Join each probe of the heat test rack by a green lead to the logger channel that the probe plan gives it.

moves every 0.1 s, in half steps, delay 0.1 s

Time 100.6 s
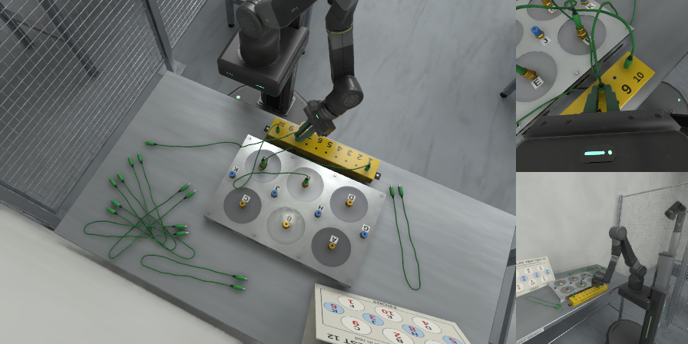C568 R532786399441576474459500591012e553656440

R498510501
R498512501
R498514501
R498512501
R498506501
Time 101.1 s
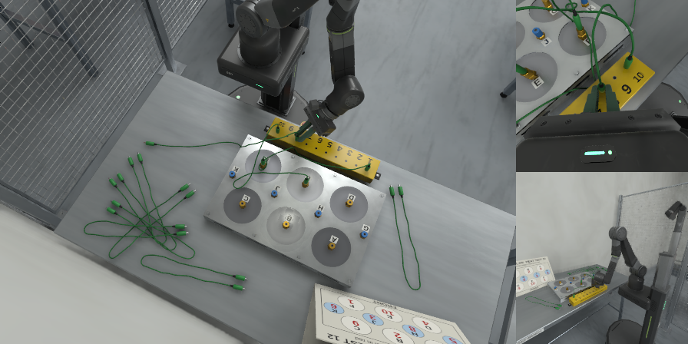C568 R532786399439575473459501591012e554657440

R498502501
R498500501
hold
hold
R498500501500500500513
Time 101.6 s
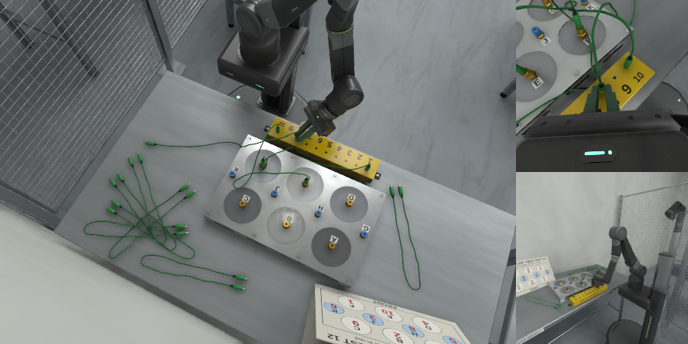C568 R532786399440576473459500591012e553656440

hold
hold
hold
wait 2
R508486503498496496500
R524462509494492492500
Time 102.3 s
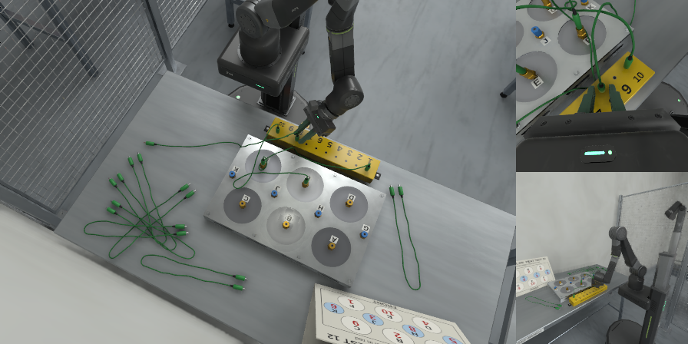C568 R532787399440576473459500591025e553656440

R532432512490486487500
R531400510488480483500
R517382503492470486500
R495378498495462494500
R469394494498458505500
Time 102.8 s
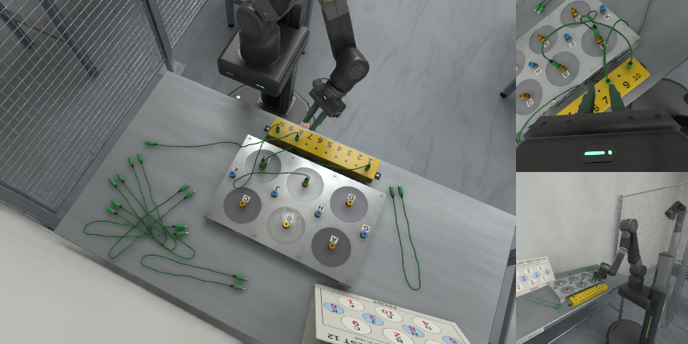C568 R539762400457579456442513580025e530636464

R441418491504456518500
R422442491510460526500
R410458494512464532500
R404468495514468536500
R402476496517472538500
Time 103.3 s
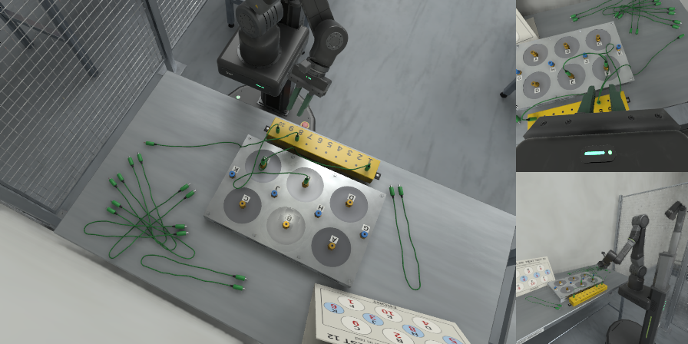C568 R523744399462575447417496555025e511630476

R402484496520476539500
R400488497522478539500
R398490497526478539500
R398494497529480540500
R398496497531484539500
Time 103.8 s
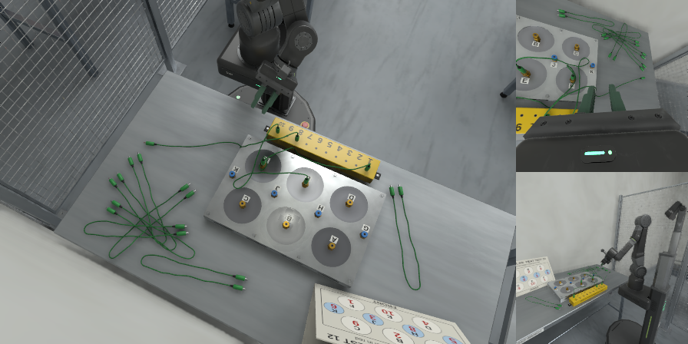C568 R495739398449570451414457528025e503629481

R401498498533486535500
R403502498537486534500
R403504499539486533500
R405506499540486530500
R408510500543486527500
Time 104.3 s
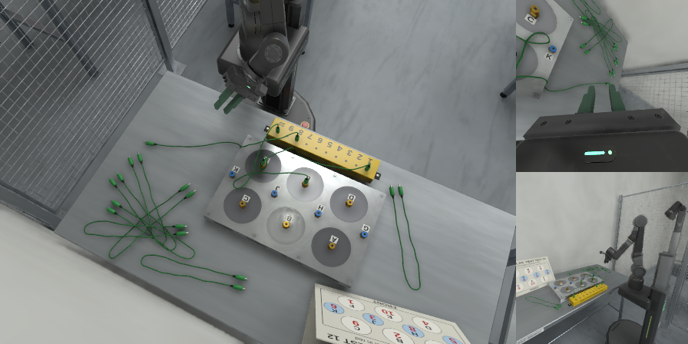C568 R468739398433565464432427496025e502630474

R408512500544486524500
R410514499545484522500
R414520499546484519500
R417524500547484516500
R421528500546484515500
